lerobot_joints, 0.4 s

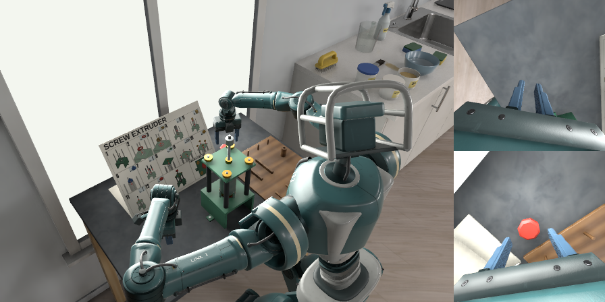R joints 93 9 -117 40 112 -75 54, 628 -138 52, 1 0 -100, -43 -90 0, 74. L joints 115 79 -123 124 -92 80 101, 352 341 84, 1 0 -100, 84 -54 1, 22. Torso joints 356. Base. Camera -268 654 1090, 55 -49 -68, -65 -76 2
{"right_j1.pos": 92.9, "right_j2.pos": 8.8, "right_j3.pos": -116.8, "right_j4.pos": 40.2, "right_j5.pos": 112.2, "right_j6.pos": -75.3, "right_j7.pos": 53.7, "right_grip.pos": 67, "left_j1.pos": 115.0, "left_j2.pos": 79.4, "left_j3.pos": -122.9, "left_j4.pos": 124.3, "left_j5.pos": -91.5, "left_j6.pos": 80.0, "left_j7.pos": 100.9, "left_grip.pos": 20, "t1.pos": 355.7, "forward.pos": 0.0, "left.pos": 0.0, "turn_left.pos": 0.0}

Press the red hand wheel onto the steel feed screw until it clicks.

{"right_j1.pos": 90.8, "right_j2.pos": 8.0, "right_j3.pos": -116.6, "right_j4.pos": 38.7, "right_j5.pos": 111.3, "right_j6.pos": -74.2, "right_j7.pos": 52.2, "right_grip.pos": 67, "left_j1.pos": 115.0, "left_j2.pos": 79.4, "left_j3.pos": -123.0, "left_j4.pos": 124.3, "left_j5.pos": -91.5, "left_j6.pos": 79.9, "left_j7.pos": 100.9, "left_grip.pos": 20, "t1.pos": 355.7, "forward.pos": 0.0, "left.pos": 0.2, "turn_left.pos": 0.0}
